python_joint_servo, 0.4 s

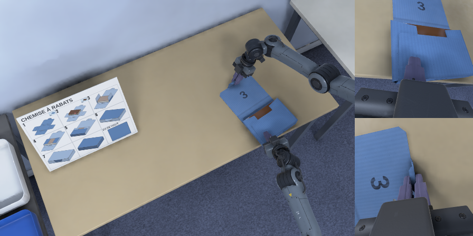R joints 46 36 33 23 -62 -70 -29, 562 -583 24, 23 25 -94, 67 -74 -3, 9. L joints 39 -3 -76 78 -21 -31 57, 416 -300 55, 29 -75 -59, -87 -47 17, 0. Torso joints 431. Base. Camera 731 349 1520, 5 -42 -90, -99 -12 0
right.servo_j([0.801, 0.626, 0.568, 0.406, -1.079, -1.222, -0.503])
right.gripper.move(0.009)
left.servo_j([0.677, -0.044, -1.334, 1.358, -0.372, -0.543, 0.987])
left.gripper.move(0.000)
torso.move(0.431)
base.move(0.000, 0.000, 0.000)

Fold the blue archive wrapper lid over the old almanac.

right.servo_j([0.793, 0.622, 0.570, 0.413, -1.089, -1.223, -0.492])
right.gripper.move(0.008)
left.servo_j([0.672, -0.041, -1.338, 1.355, -0.374, -0.548, 0.988])
